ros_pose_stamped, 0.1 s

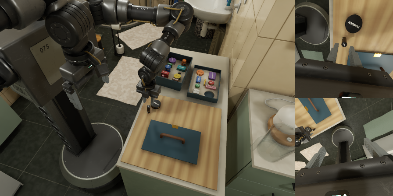R 371 -110 460, 0 0 -100, 0 -100 0, 110. L 387 192 101, 0 1 -100, 99 12 0, 31. Camera 692 -347 868, -32 56 -77, 86 51 0
right_pose: {position: {x: 0.3708, y: -0.1100, z: 0.4599}, orientation: {x: 1.000, y: 0.001, z: 0.000, w: 0.000}}
right_gripper: {position: 0.1100}
left_pose: {position: {x: 0.3873, y: 0.1924, z: 0.1011}, orientation: {x: -0.663, y: -0.749, z: -0.002, w: 0.003}}
left_gripper: {position: 0.0308}

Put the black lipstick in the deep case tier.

right_pose: {position: {x: 0.3711, y: -0.1090, z: 0.4597}, orientation: {x: 1.000, y: 0.001, z: 0.000, w: 0.000}}
left_pose: {position: {x: 0.3888, y: 0.1895, z: 0.0826}, orientation: {x: -0.663, y: -0.748, z: -0.001, w: 0.002}}
